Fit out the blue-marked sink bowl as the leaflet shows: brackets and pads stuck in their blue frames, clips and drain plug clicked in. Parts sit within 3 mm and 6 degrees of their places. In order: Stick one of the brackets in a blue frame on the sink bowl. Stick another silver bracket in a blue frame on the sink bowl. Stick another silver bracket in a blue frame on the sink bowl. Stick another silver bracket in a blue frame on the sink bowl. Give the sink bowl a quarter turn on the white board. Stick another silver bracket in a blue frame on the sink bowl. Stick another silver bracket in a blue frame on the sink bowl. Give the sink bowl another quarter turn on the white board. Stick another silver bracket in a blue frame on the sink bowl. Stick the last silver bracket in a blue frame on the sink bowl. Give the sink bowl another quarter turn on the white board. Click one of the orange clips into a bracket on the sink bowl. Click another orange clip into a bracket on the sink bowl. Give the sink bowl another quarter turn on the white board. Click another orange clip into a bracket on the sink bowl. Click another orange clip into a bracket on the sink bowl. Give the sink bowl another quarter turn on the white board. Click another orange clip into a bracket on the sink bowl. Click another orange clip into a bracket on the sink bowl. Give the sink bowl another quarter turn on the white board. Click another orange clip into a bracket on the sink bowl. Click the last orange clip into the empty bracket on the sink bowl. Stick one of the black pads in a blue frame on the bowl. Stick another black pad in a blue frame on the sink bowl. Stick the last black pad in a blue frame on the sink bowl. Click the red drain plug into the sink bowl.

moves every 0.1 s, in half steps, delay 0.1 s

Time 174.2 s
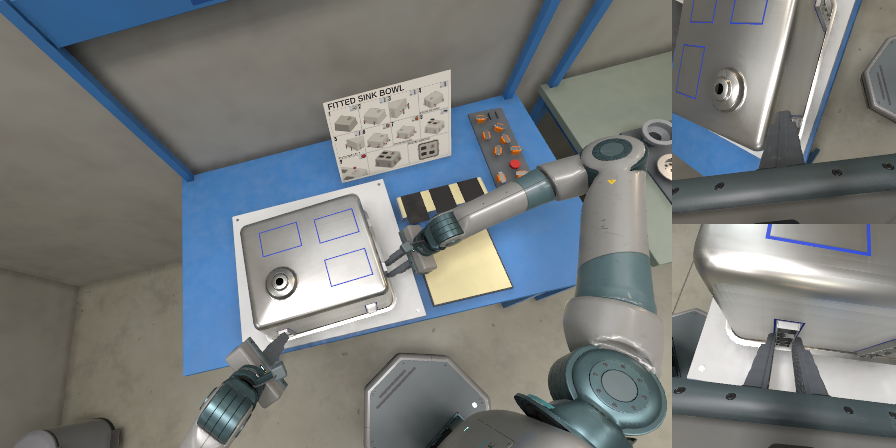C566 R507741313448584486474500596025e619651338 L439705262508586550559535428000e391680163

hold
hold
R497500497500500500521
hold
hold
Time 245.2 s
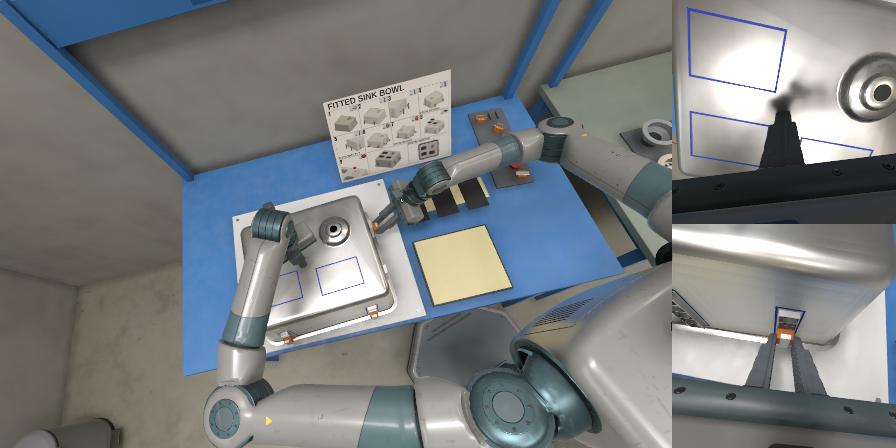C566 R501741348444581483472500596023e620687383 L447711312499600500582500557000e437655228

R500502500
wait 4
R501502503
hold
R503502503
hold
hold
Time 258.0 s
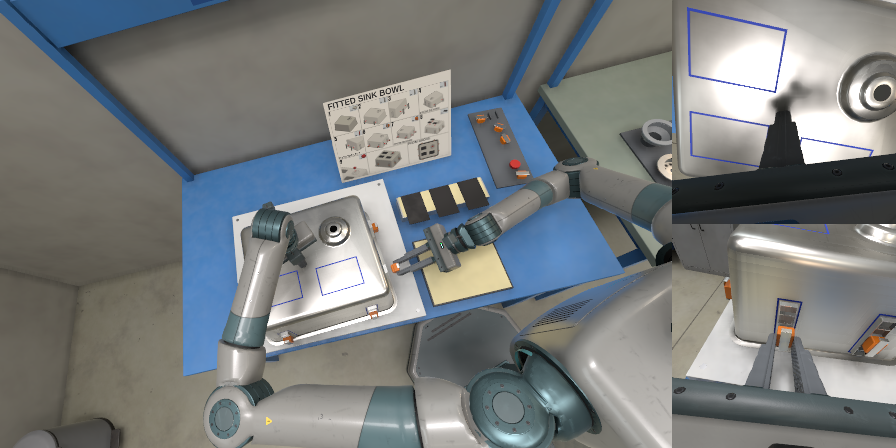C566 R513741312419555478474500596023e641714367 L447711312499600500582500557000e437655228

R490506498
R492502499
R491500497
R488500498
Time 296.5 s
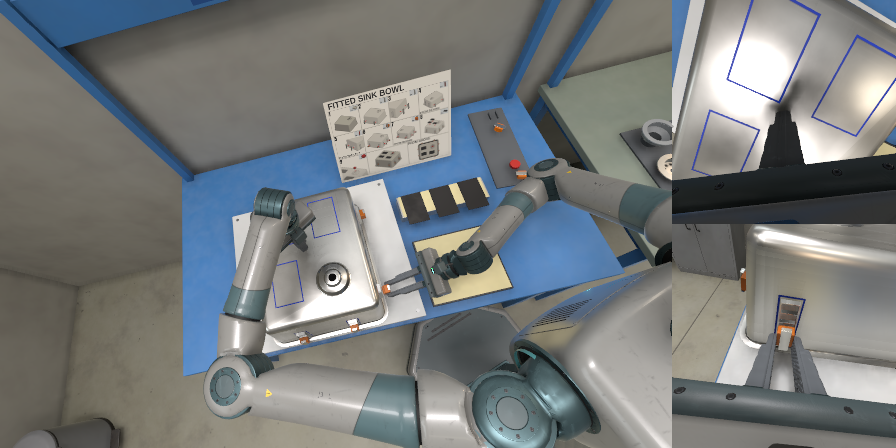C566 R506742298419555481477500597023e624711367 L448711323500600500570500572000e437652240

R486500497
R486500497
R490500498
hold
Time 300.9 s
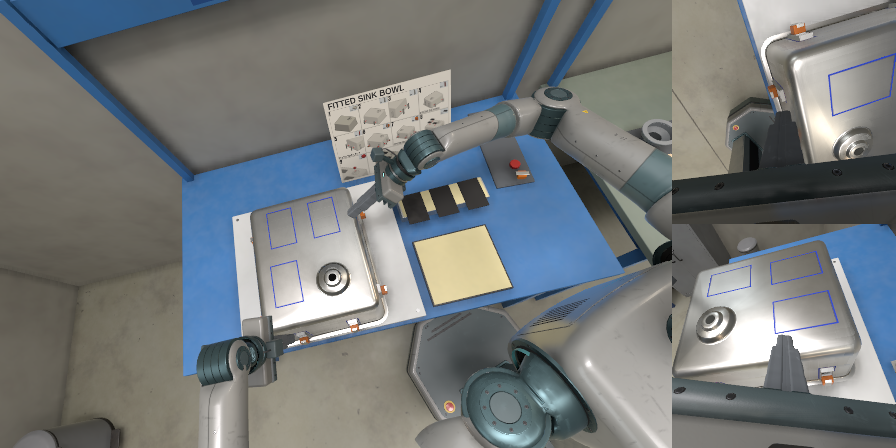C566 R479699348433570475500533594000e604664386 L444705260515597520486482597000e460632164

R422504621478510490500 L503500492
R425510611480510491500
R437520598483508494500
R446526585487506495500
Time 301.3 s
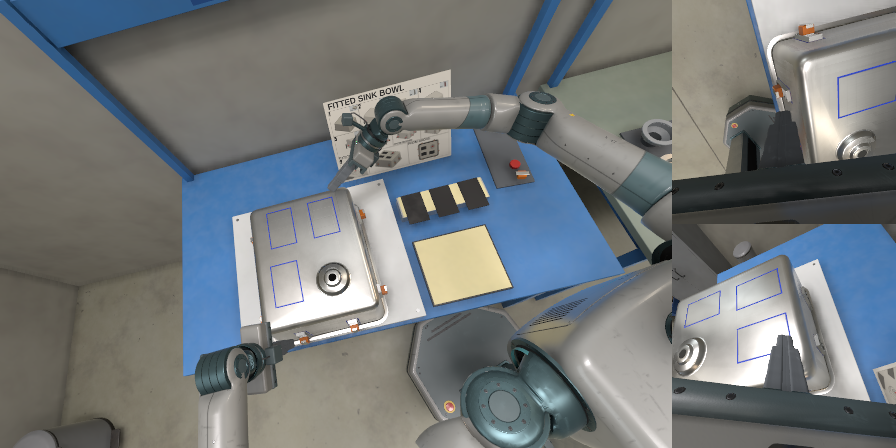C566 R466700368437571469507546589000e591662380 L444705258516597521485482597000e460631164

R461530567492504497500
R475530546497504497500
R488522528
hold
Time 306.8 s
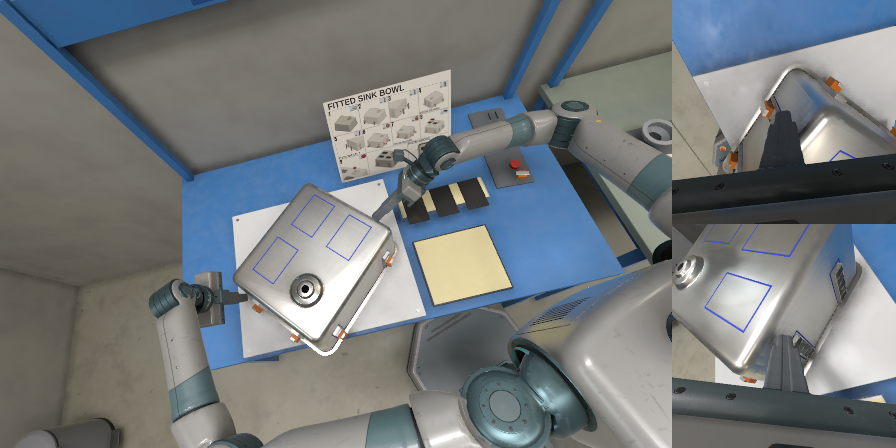C566 R500720346436571469513549586000e626679388 L402722291515597518485484598000e439648208

R517504442 L488494555
R516504440 L493494555
R514504439 L495492554
R511504440 L497494556
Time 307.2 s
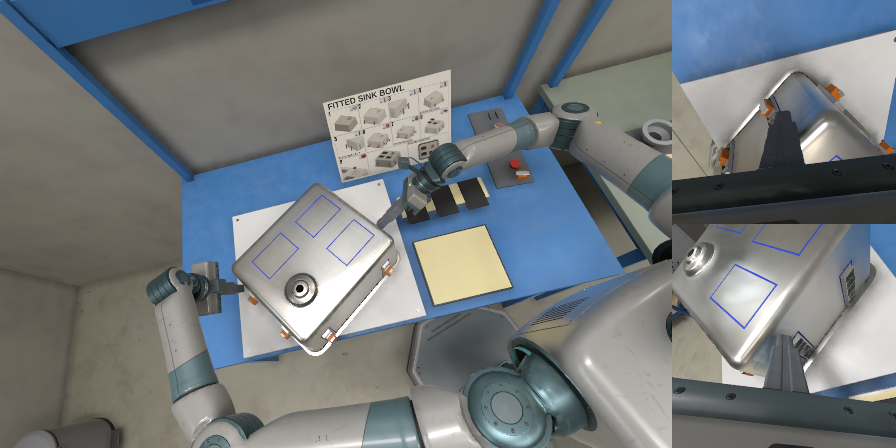C566 R503720340437571469513549586000e626681388 L399722298515597518485484597000e437649216

R512504438 L498494557
R509502440 L501494556
R505504438 L503494556
R504504437 L505492557
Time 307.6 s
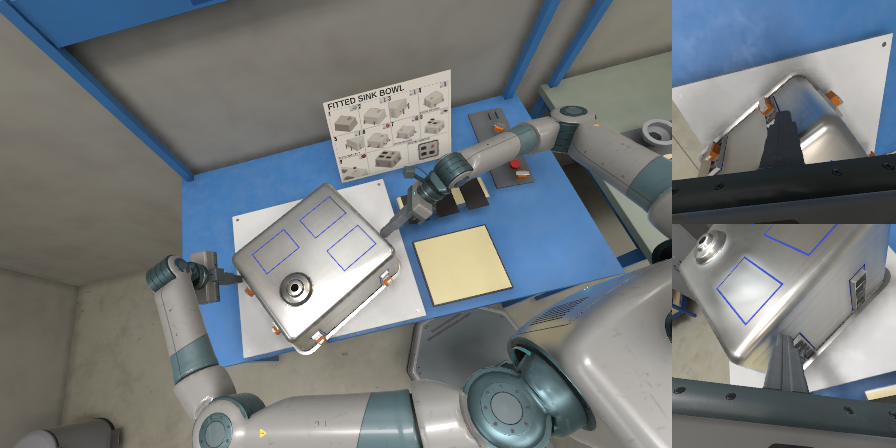C566 R506720333437571468513549586000e626683387 L396722305514597519484484597000e437650223

R503504439 L507492558
R501504439e474512489 L509492558
R499504438 L511492557
R497504439 L513492558
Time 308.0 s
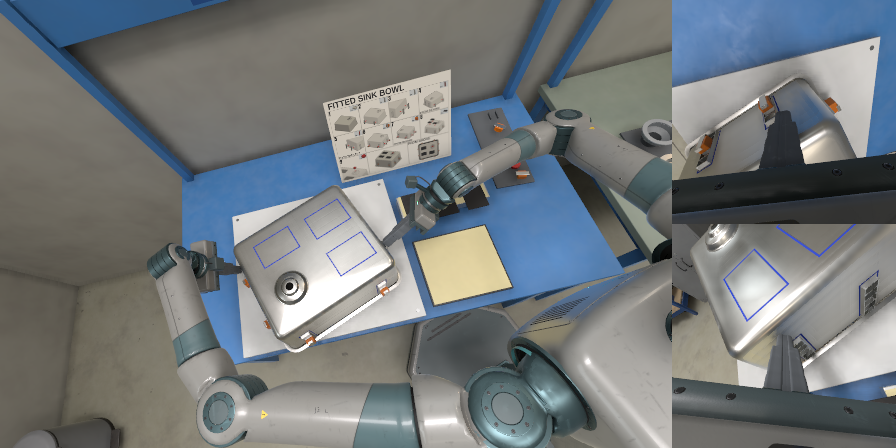C566 R507720326437571468512550586000e624684386 L395722312514597519484483597000e437651231

R494504440 L514494556
R491504442 L516492555
R490504441 L516492555
R488504445 L519492552
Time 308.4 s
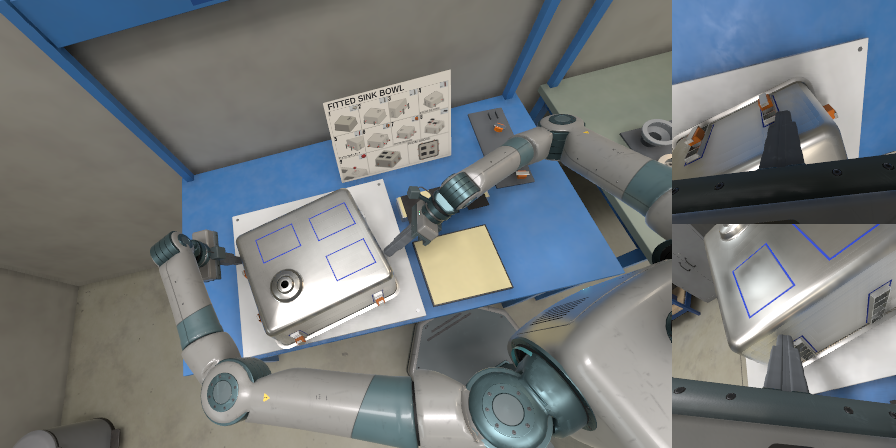C566 R507720317437570468512550586000e621687384 L395722321513597519484483597000e437652238

R487504448 L521492548
R488506457 L522492540
R488506464 L522492533e504500536
R488506474 L521496525e502496529
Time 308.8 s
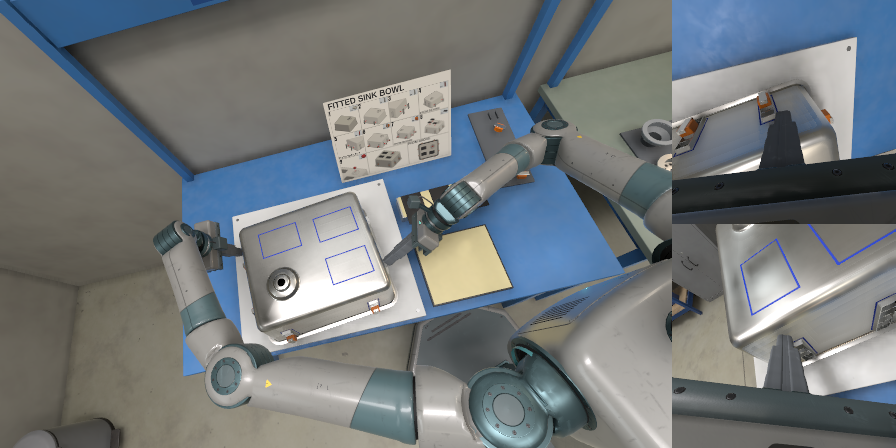C566 R507720312437570467511550586000e617688382 L396721326514597520484483597000e437652243

hold
hold
hold
hold
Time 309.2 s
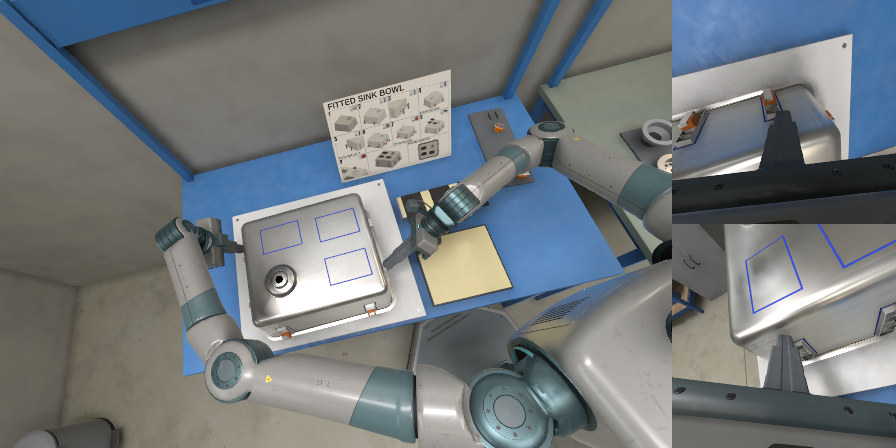C566 R506720310437570466511551586000e616689381 L396721327514597520484482597000e437651244

hold
R514496503498502499500 L498486499501502498500
R533488510496506499500 L486470493500504500500
R556484529491516497500 L484442486499512504500
R571484545485528495540 L499416480497522509500
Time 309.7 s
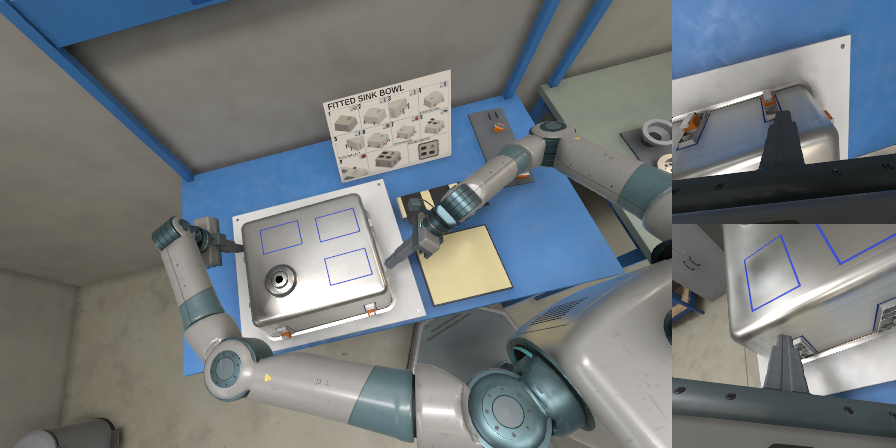C566 R509719312437570467514552584000e620689382 L394718327514597520487482597000e437650245

R580494565478540490540 L540402478495538513500
R584500579472550488538e614518509 L580402480492552516500
R585506588468556488500e625520503 L617424483491564518500
R582512596465560490500e629520496 L641452487489570519500
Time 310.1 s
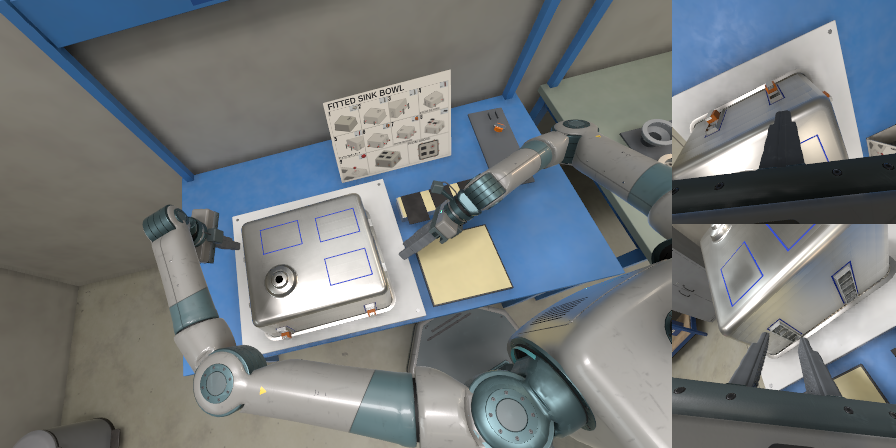C566 R522718324433570473537562569044e638692384 L404703324510599513513485598000e436643239

R581516600463560491500 L658480494489572517500
R580516602463560491500 L667500497488570515500
R579518603462560493500 L672508496490566511500
R581518606462560493500 L670508496490560509500e500498517
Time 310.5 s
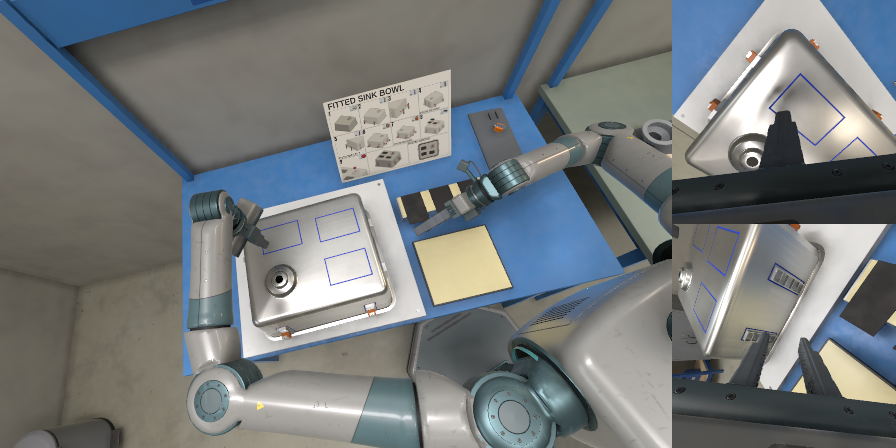C566 R535721340430569482559571539044e660695382 L429701323503600505551494586000e436643235

R582518609462560495500 L653504494492550505500
R583518611461560496500e621490472 L632500493494538504500
R582518613461560496500e615482470 L603498493496526501500
R584520614461560496500e610478468 L575500493496516499500
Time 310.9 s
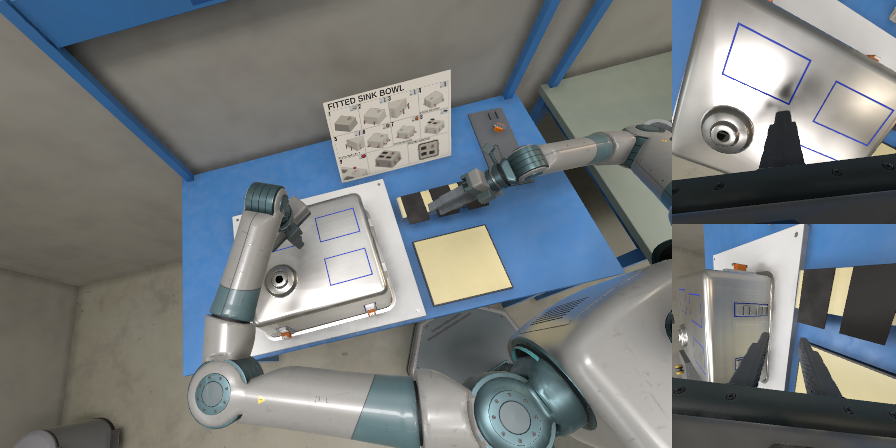C566 R548724359427568491568573500044e680695377 L451702322499600501570500572000e436642238

R586520614460560498500e601474469 L546500496
R588520615458560498500
R588518615460560498500
R589518613460560498500 L504498499500500500500
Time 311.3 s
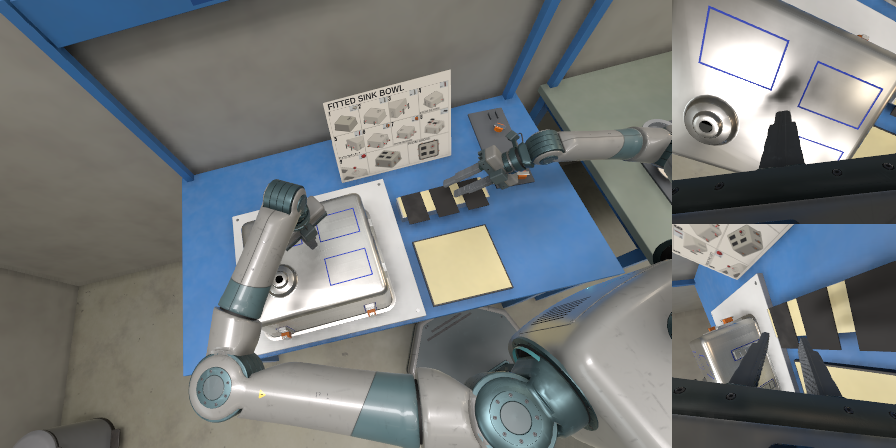C566 R564728380427568501561566456044e696690372 L457702322500600500572500569000e436642239

R589518611460560498500
R587518611460558498500
R588518609460558498500
R586518608460560498500e542470485
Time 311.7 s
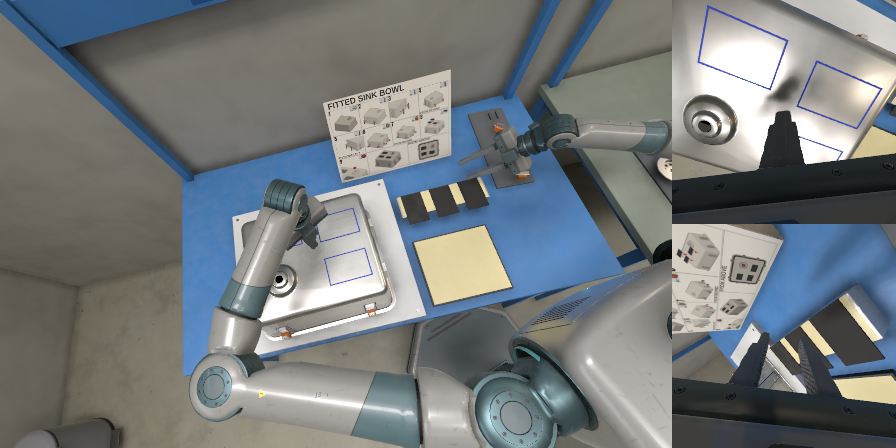C566 R578731398429570509542552425044e706685368 L457702322500600500572500569000e436642240

R585518605461560501500e535472487
R583518605461562501500e529476489
R584518603463562502500
R583520600463562502500
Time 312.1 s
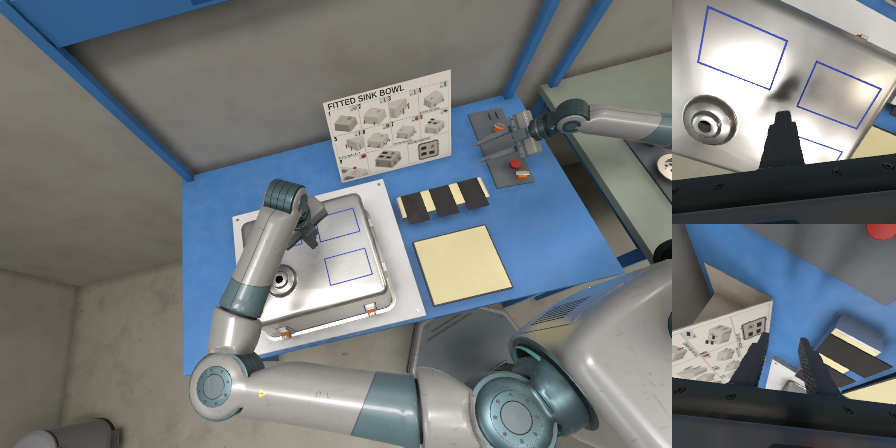C566 R591735415433573517512533406044e712681366 L457702322500600500572500569000e436642240

R585520601465562502500
R584522603467562503500
R587522606466564505500
R587524606468562505500
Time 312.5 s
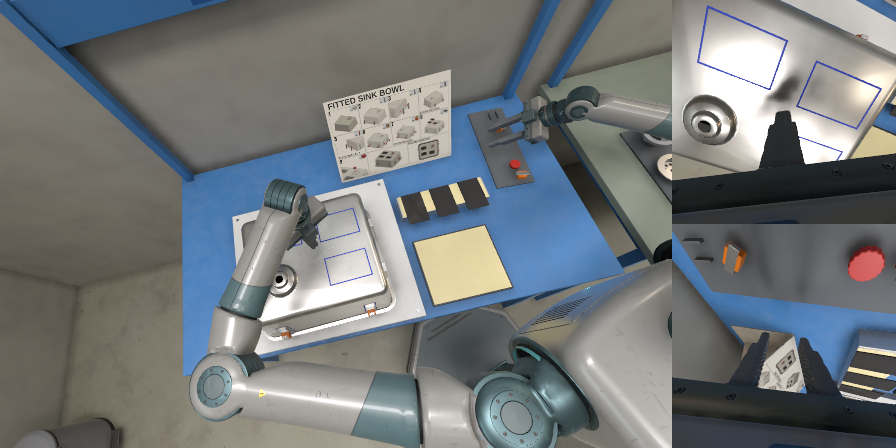C566 R603738430438575523482516403044e714679365 L457702322500600500572500569000e436642240

R583524600474554508500
R573522586481544506500
R556518567487530506500
R542512547492520504500e491500507
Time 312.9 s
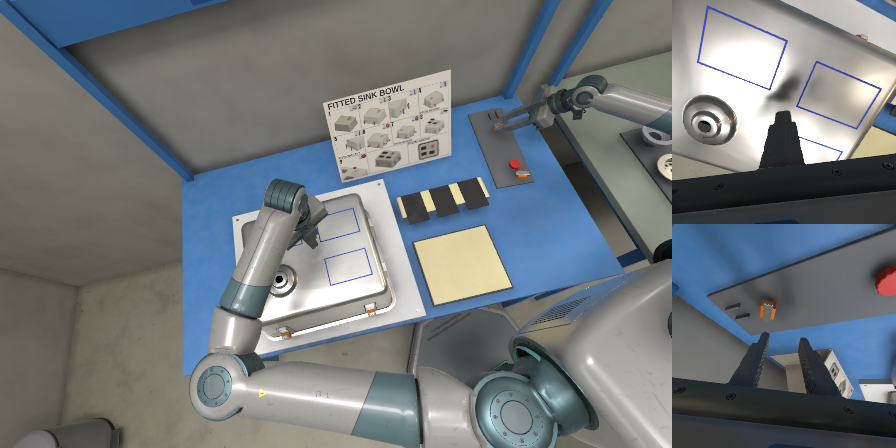C566 R616742446442576529455500411044e713680365 L457702322500600500572500569000e436642240

R524506528
R512500513
hold
hold
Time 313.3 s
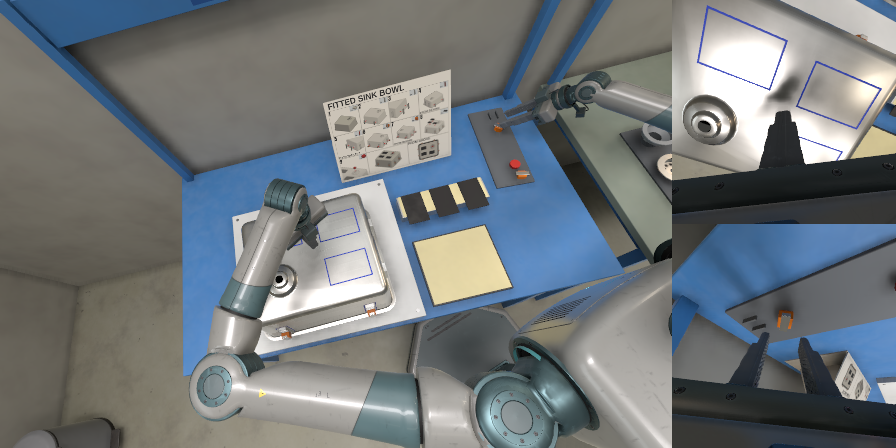C566 R618743449443577530453499412044e713679365 L457702322500600500572500569000e436641240

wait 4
R497496497 L499498496
hold
hold
R499498497 L499500497
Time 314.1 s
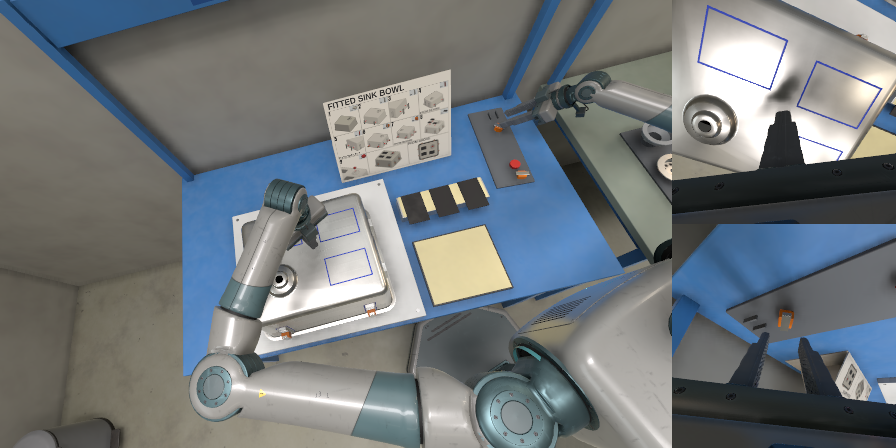C566 R618743449443577530453500412044e713679366 L457702322500600500572500569000e436641239

hold
hold
R495514502
R489532507
R486546508501500498500
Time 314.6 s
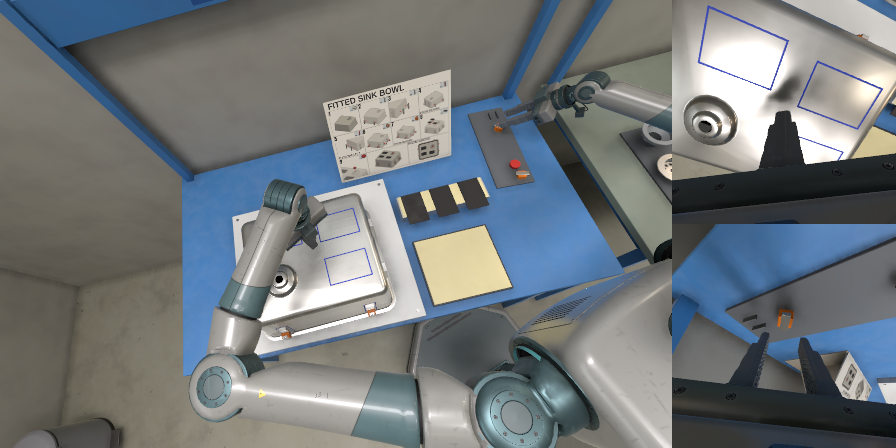C566 R617745450443577530453500412044e712681366 L456702322500600500572500569000e436642239

R489548507 L501498498
R495540502
R500530500
hold
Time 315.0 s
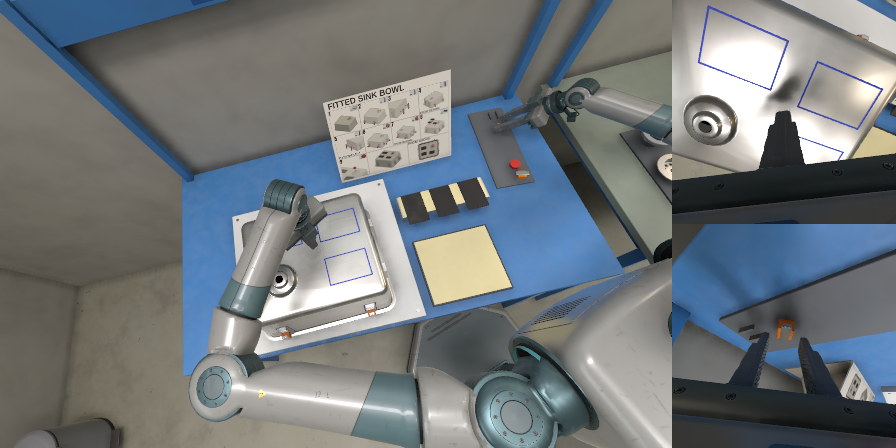C566 R616752451444577530453500412044e709685366 L456702322500600500572500569000e436642239

R501506498500500500460
R501500498500500500460
R501500498500500500476
hold
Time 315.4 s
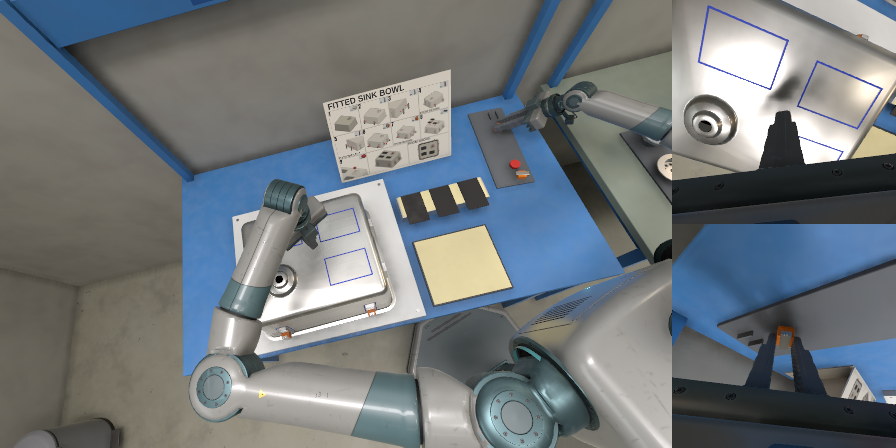C566 R616753451444577530453500412023e708685366 L456702322500600500572500569000e436641239

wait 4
R498482495503496499500 L501506498
R495466492505492498500 L501514498
R485448484512482496500 L499524497
R474440473518472496500 L499528496
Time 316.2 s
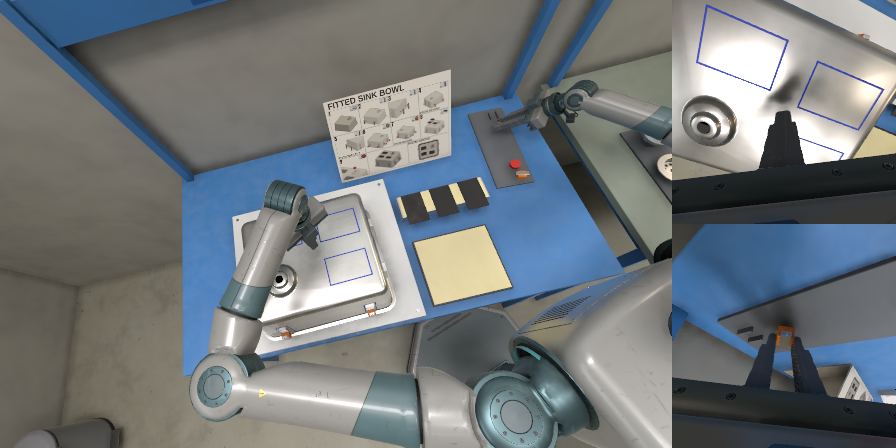C566 R615749450443577530456503410023e709684366 L457704322500600500572500569000e436642239

R460442464526460492500 L499530496
R452446457533450491500 L499528497
R444454450538444490500 L499522497
R440462444539440491500 L499516497
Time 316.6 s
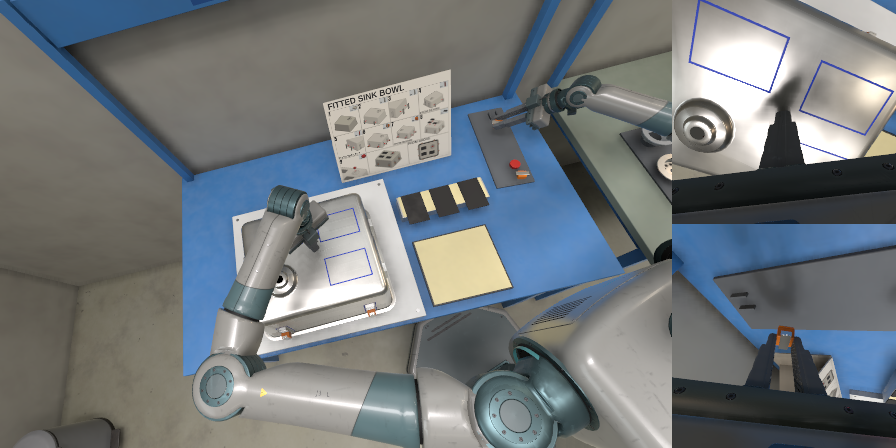C566 R607740443439574528484523404023e711681367 L456709322500600500572500569000e436644239

R437470439541440492500 L501510498
R433474437543440492500 L501508498
R432478435543442492500e488504509 L501510498
R430480434546442491500 L501512498
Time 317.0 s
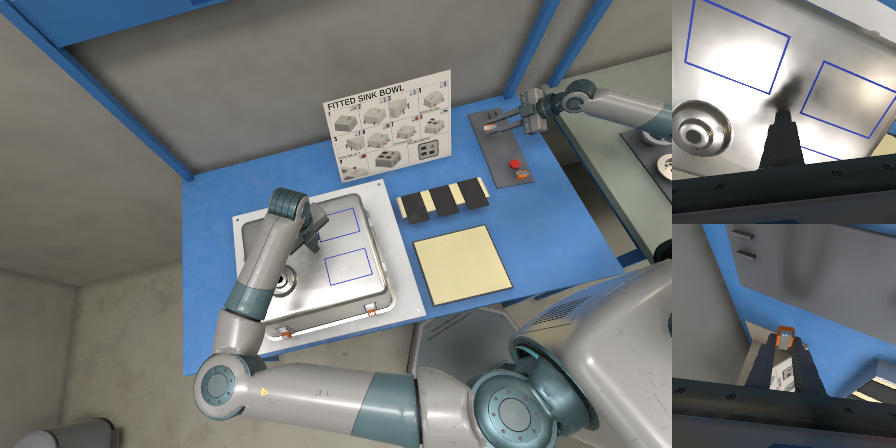C566 R597736434435571525514543411023e710681367 L456711322500600500572500569000e436645239

R428482434546442491500 L501514498
R427484431545442493500 L501516498
R425488430545442493500 L503522499
R423488430547444494500 L503526499
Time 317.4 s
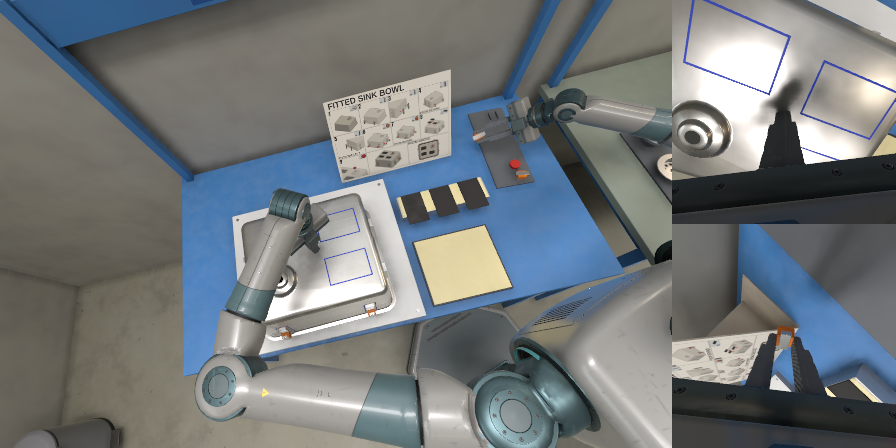C566 R584734422430568520545565438023e707683368 L456711322500600500572500569000e436646239

R420490426548444492500 L504532499
R419490426548444492500 L505536498
R417492425548444492500
R417494425547444494500e454516522
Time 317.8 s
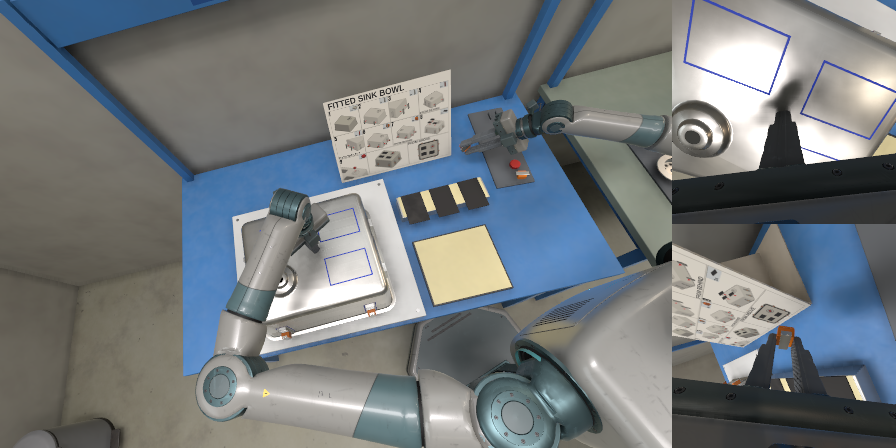C566 R571733410427566516562574475023e701687371 L456711322499600500572500569000e436646239

R417494425547444494500
R419492426547444494500
R419492424547444494500
R421494424547444494500
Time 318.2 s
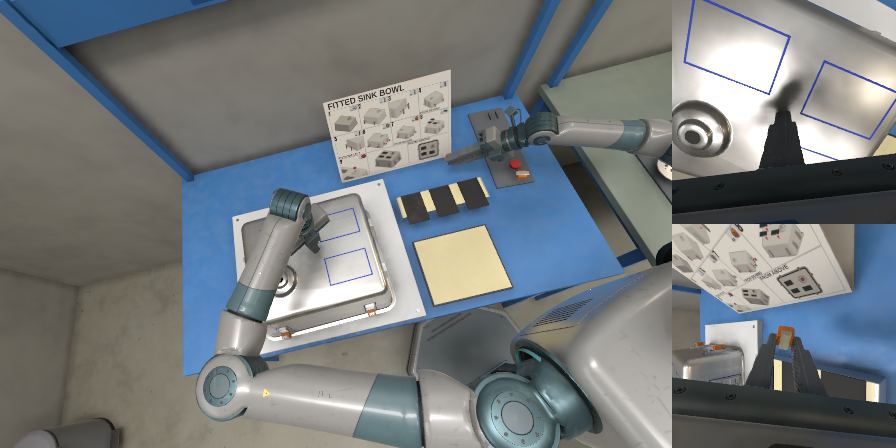C566 R560732399425565511566574510023e693689374 L456711322499600500572500569000e436646239

R423494425547442494500
R422496427545442493500
R425496430545442493500
R427496431545442493500
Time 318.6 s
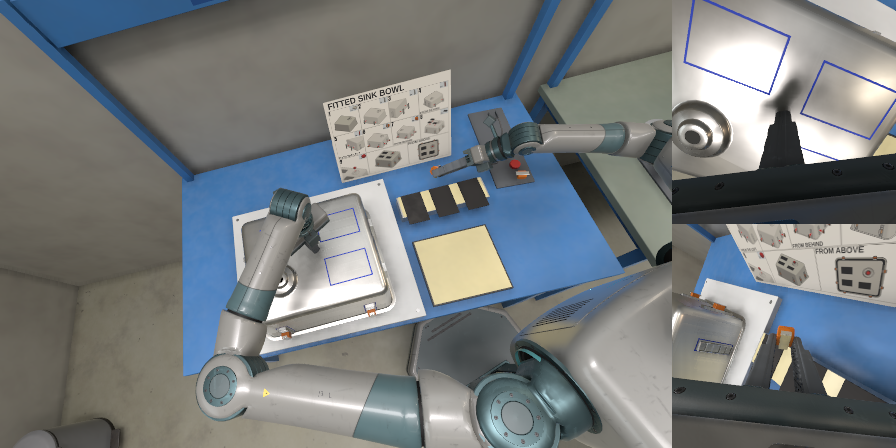C566 R546731386425566503557562554023e682691378 L456711322499600500572500569000e436646239

R429494432546442496500e425490530
R429494432546442497500e425486530
R431494432545442499500
R431496432543442499500
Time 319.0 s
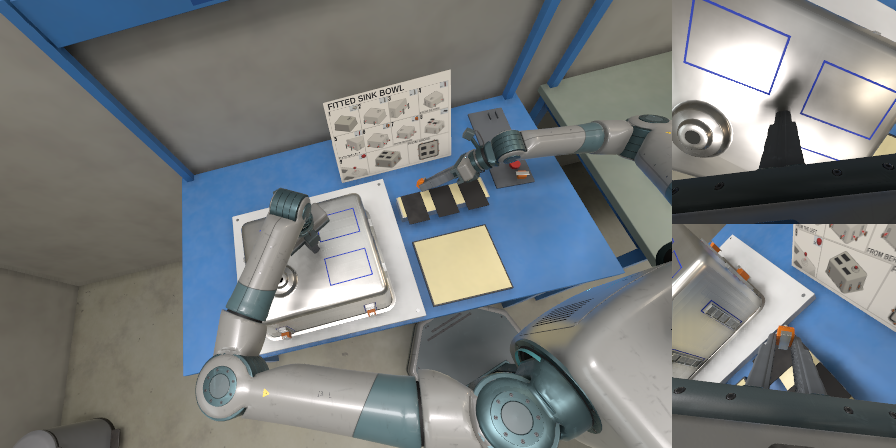C566 R536731376426567497538545580023e670689383 L456711322499600500572500569000e436646239

R432496435542440501500
R430496434542440501500
R429496432544440503500
R428496429543442505500
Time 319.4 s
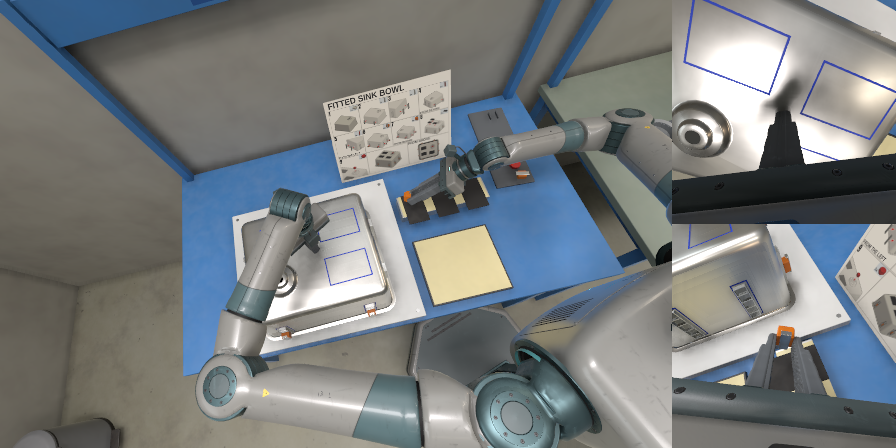C566 R525730365428569489508523597023e656687387 L456711322499600500572500569000e436646239

R428496434538448505500
R433496439532454505500
R444496448524466504500
R455496460516478504500
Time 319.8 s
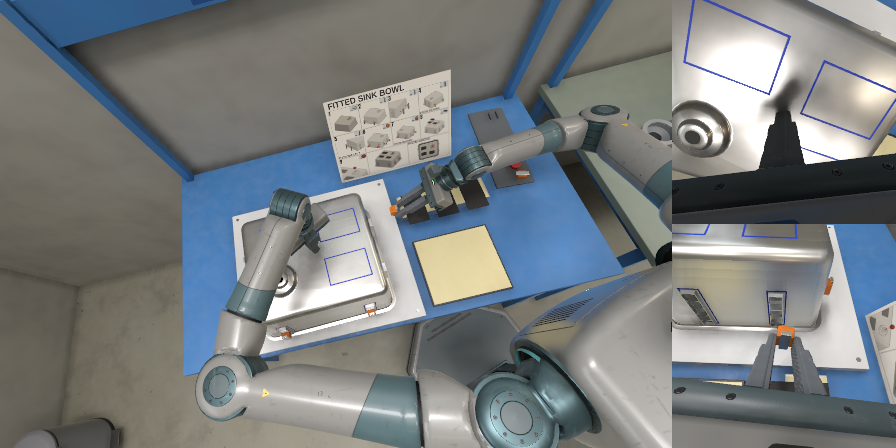C566 R514729355430569483481504598023e643684388 L456711322500600500572500569000e436646239

R473498475508488503500
hold
hold
R498500499500500500500
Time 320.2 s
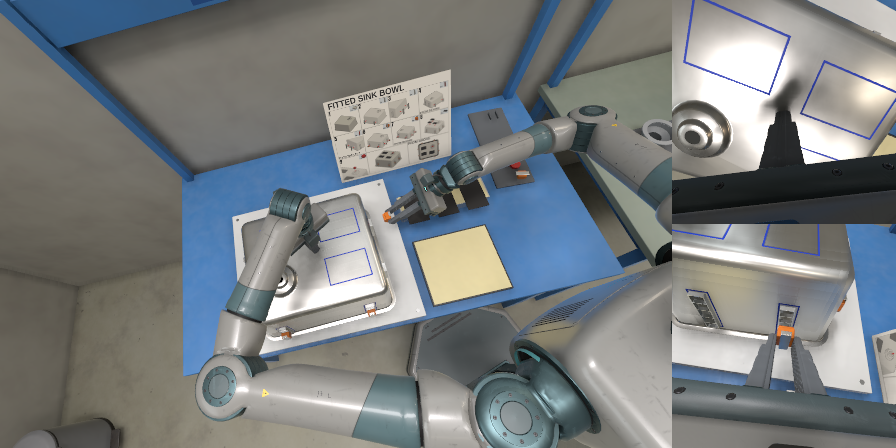C566 R510729352430569482475500597023e639684388 L456711322500600500572500569000e436646239

hold
hold
R488520498e488504498
R478538496
R467558492502500501500
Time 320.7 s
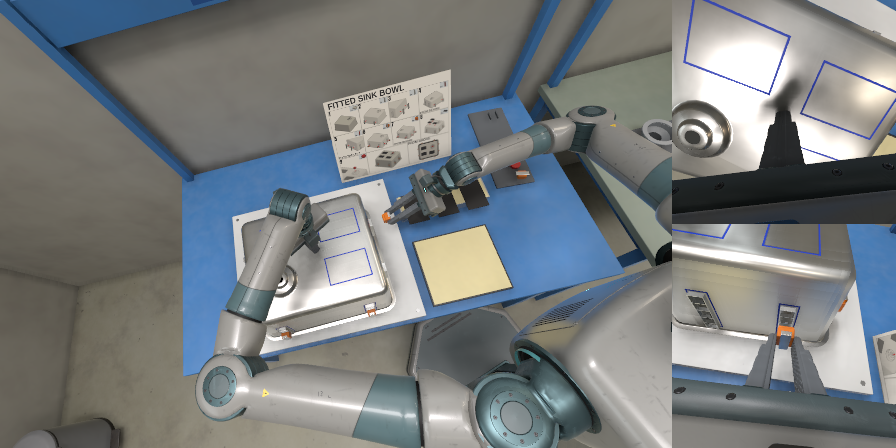C566 R508733351430569482475500597023e637685388 L456711322500600500572500569000e436646239

R465562491
R467552492
R474536495
R482520498
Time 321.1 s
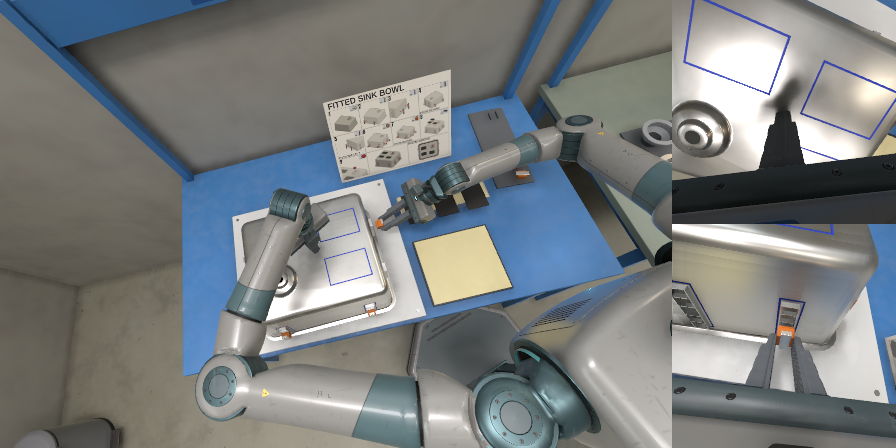C566 R503741350430569483475499597023e632690384 L456711322500600500572500569000e436646239

R490510498
R492504499
R490502498
R488500498
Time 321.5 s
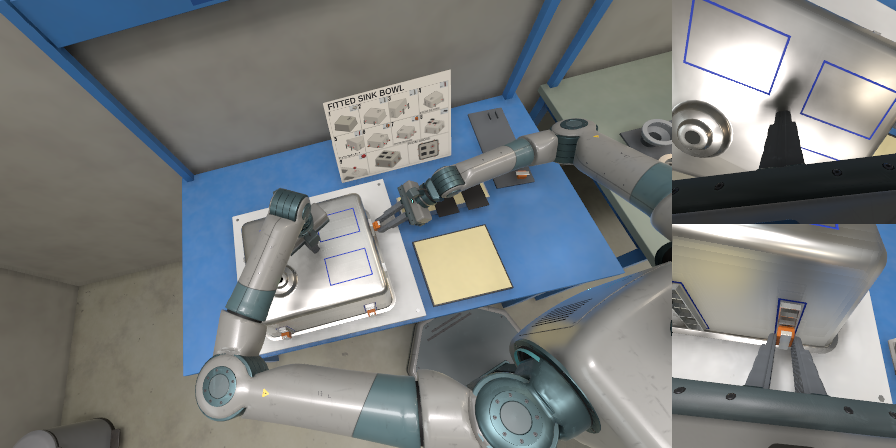C566 R502742349430569483475499597023e631691384 L456711322500600500572500569000e436646239

R486500497
R491500497
hold
hold
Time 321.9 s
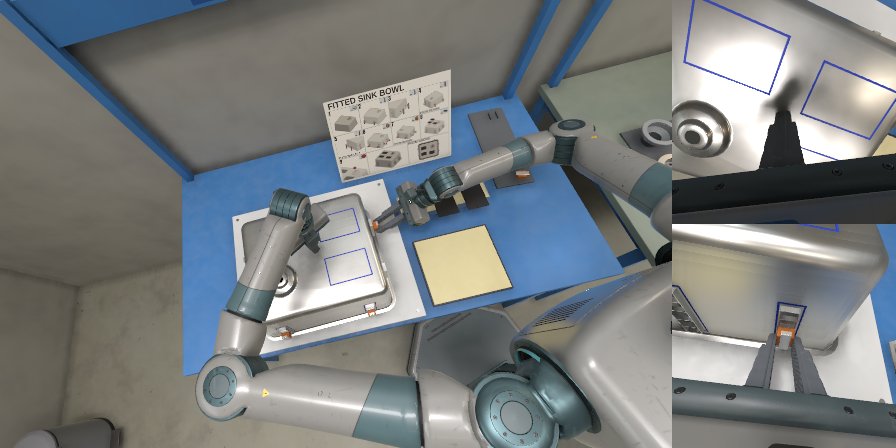C566 R501742349430569483476499597023e629691383 L456711322499600500572500569000e436646239

R492502499 L506536500
R488504498
R485504499
R482506498501500503500
R480506497
R478508496
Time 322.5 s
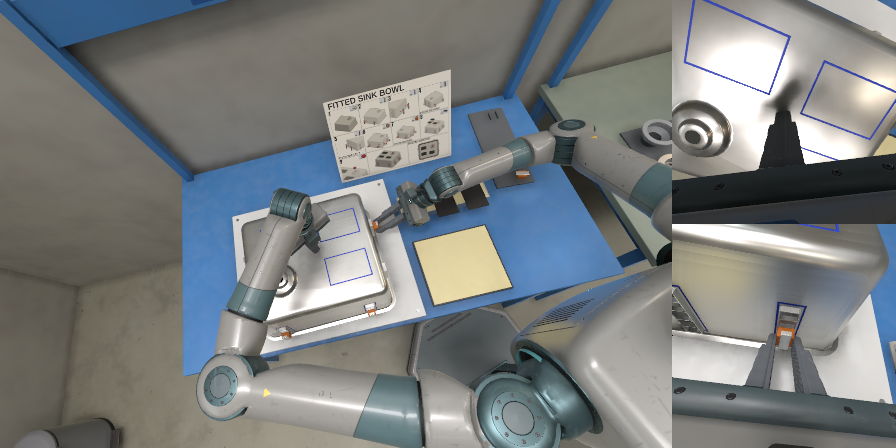C566 R501742349430569483475499597023e629691383 L456711322499600500572501569000e436646240

R478508496499502502500
R480508497
R484506498
R487504500500500500500
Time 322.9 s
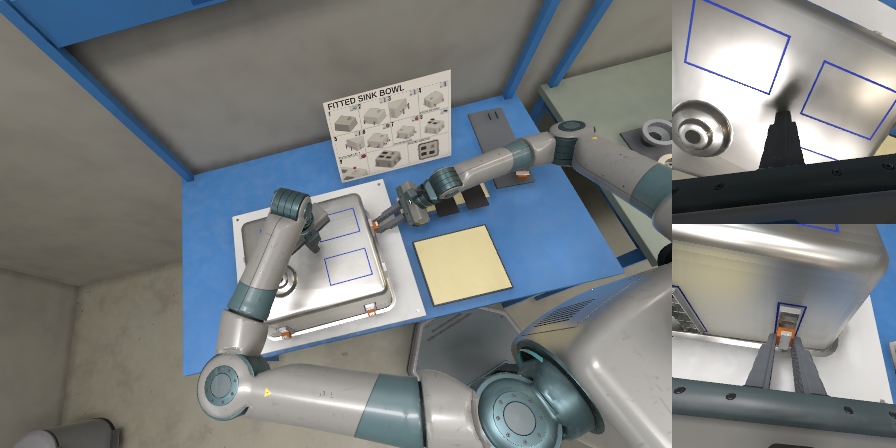C566 R500742349429569483476499597023e629691383 L456711322499600500572501569000e437646240

R491504501
R494502500
hold
hold
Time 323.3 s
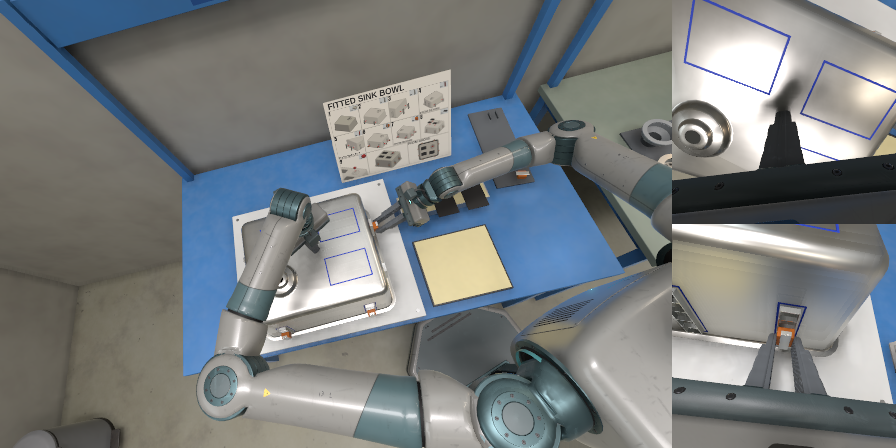C566 R500742349430569483475499597023e629691383 L456711322499600500572501569000e436646240

hold
R494502500500500500521
hold
R496502501
hold
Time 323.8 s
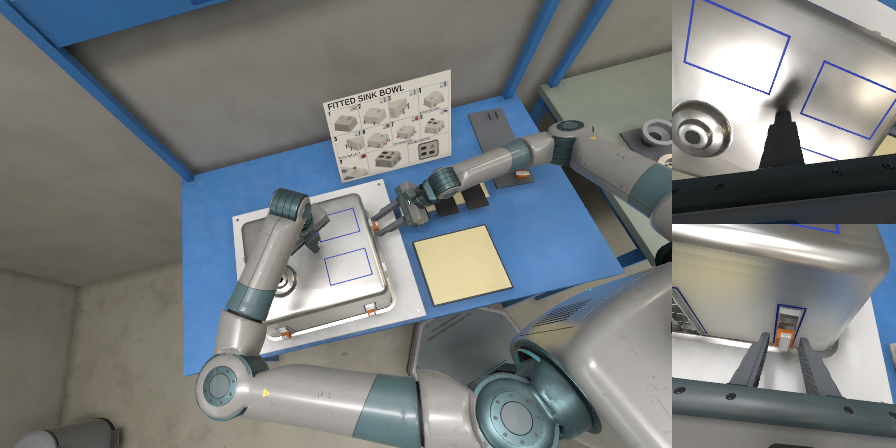C566 R500742349430569483475499597044e629691383 L456711322500600500572500569000e436646240

hold
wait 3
R501504504
hold
hold
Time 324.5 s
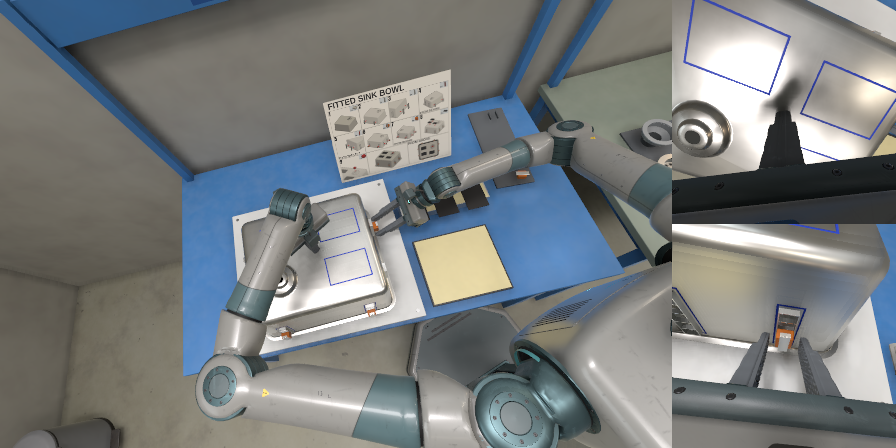C566 R500742349429569483475499597044e629691383 L456711322500600500572500569000e436646240

hold
R514496507501500498500
R533488514
R560480522501502492500
